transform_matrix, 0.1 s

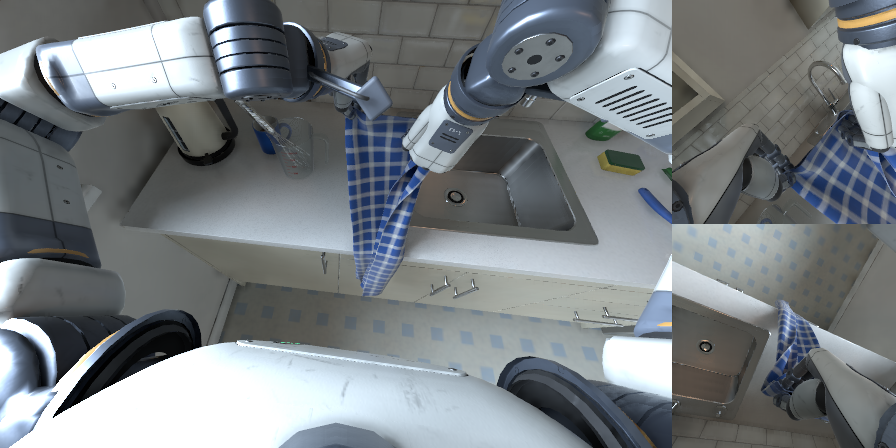R 426 -126 1210, 85 -15 -50, -46 25 -85, 0, tips 15 39 125, 22 50 125, 3 47 125, -13 47 122, -27 49 109. L 456 19 1233, 37 -14 -92, -83 38 -40, 0, tips 15 -35 124, 19 -49 125, 4 -47 126, -13 -47 122, -28 -49 109. Head 7 61. Camera 105 8 1466, 47 6 -88, 12 -99 0
right matrix: -0.255 -0.459 0.851 0.426 -0.956 0.255 -0.148 -0.126 -0.149 -0.851 -0.503 1.210; gripper: 0.000; thumb: 0.015 0.039 0.125; index: 0.022 0.050 0.125; middle: 0.003 0.047 0.125; ring: -0.013 0.047 0.122; little: -0.027 0.049 0.109
left matrix: -0.408 -0.834 0.371 0.456 -0.913 0.382 -0.145 0.019 -0.021 -0.397 -0.917 1.233; gripper: 0.000; thumb: 0.015 -0.035 0.124; index: 0.019 -0.049 0.125; middle: 0.004 -0.047 0.126; ring: -0.013 -0.047 0.122; little: -0.028 -0.049 0.109
head: 0.119 1.073

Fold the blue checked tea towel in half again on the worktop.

right matrix: -0.169 -0.402 0.900 0.434 -0.983 0.137 -0.124 -0.123 -0.073 -0.905 -0.419 1.215; thumb: 0.018 0.067 0.112; index: 0.019 0.034 0.118; middle: 0.005 0.040 0.122
left matrix: -0.327 -0.860 0.392 0.451 -0.945 0.302 -0.126 0.029 -0.010 -0.412 -0.911 1.238; thumb: 0.018 -0.059 0.115; index: 0.019 -0.036 0.120; middle: 0.005 -0.040 0.122
